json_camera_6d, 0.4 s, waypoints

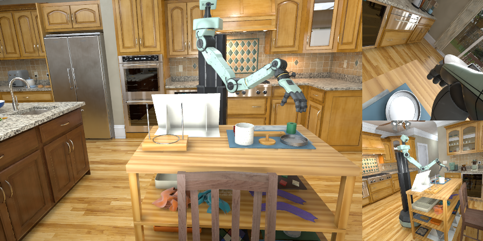R 616 -69 1311, 2 96 27, 22 26 -94, 115, tips 20 -29 138, 27 143 136, 5 144 136, -16 147 131. Base. Camera 496, -3 -96 -27
{"arm": {"position": [0.616, -0.069, 1.311], "rotation": [0.975, -0.083, 0.208, 0.222, 0.261, -0.939], "gripper": 0.115, "thumb": [0.020, -0.029, 0.138], "index": [0.027, 0.143, 0.136], "middle": [0.005, 0.144, 0.136], "ring": [-0.016, 0.147, 0.131]}, "base": [0.000, 0.000, 0.000]}

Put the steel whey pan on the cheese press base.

{"arm": {"position": [0.622, -0.010, 1.297], "rotation": [0.867, -0.162, 0.472, 0.498, 0.217, -0.840], "gripper": 0.115, "thumb": [0.020, -0.035, 0.135], "index": [0.027, 0.146, 0.135], "middle": [0.005, 0.147, 0.135], "ring": [-0.016, 0.147, 0.131]}, "base": [0.000, 0.000, 0.000]}
